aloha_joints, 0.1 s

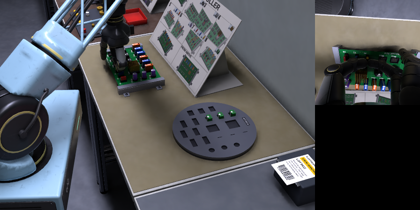R joints -42 56 46 100 -53 50 6, 246 652 48, 1 -2 -100, -31 95 -2, 0, tips 0 -12 158, 30 94 176, 0 10 159, -30 95 176. Torso joints 580. Camera 346 -684 919, 2 79 -62, 100 -3 0
[-0.740, 0.983, 0.803, 1.745, -0.931, 0.866, 0.105, 0.00, 0.000, -0.012, 0.158, 0.030, 0.094, 0.176, 0.000, 0.010, 0.159, -0.030, 0.095, 0.176, 0.580]

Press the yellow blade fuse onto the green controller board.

[-0.749, 0.995, 0.794, 1.734, -0.933, 0.873, 0.104, 0.00, 0.000, -0.009, 0.156, 0.030, 0.094, 0.176, 0.000, 0.004, 0.157, -0.030, 0.095, 0.176, 0.580]
